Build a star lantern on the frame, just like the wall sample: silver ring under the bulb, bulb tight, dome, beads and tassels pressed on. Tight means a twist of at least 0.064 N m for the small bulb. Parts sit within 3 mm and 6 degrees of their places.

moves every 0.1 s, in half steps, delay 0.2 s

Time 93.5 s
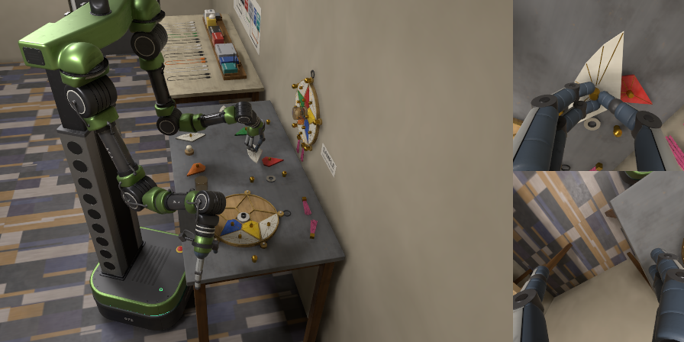C540 R469787463499600500522500598126t500425646i512574647m488574647e406764523 L506805645501600500580499560000t500507644i512487646m488496645e408771649

L460502386t500490495
L460502386498502501500
L459500387498502501500t500491496i500514494m500500499
L458498386t500490496i500515494m500501500
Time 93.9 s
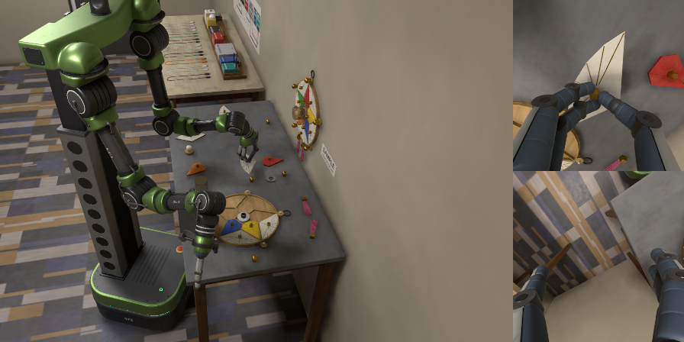C540 R469787463500600500522500598126t500425646i512574647m488574647e406764523 L499806625501600500580499559000t500508644i512487646m488496645e407771647

L457498384500502500500
L457498384
L456500387498502501500t500493497i500514494m500501500
L456500391498502501500t500494497i500513494m500499500
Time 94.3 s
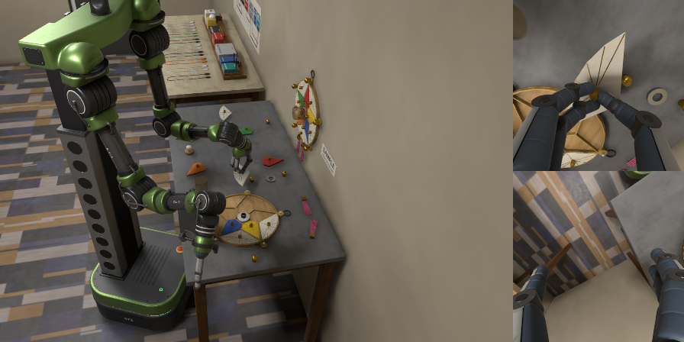C540 R469787463500600500522500598126t500425646i512574647m488574647e406764523 L492806605501600500581499559000t500507645i512487646m488496646e409771642

L457498393t500493497i500514494m500500499
L461498395498502501500t500493497i500513494m500499500
L464500396498502501500
L463502391t500494497i500512495
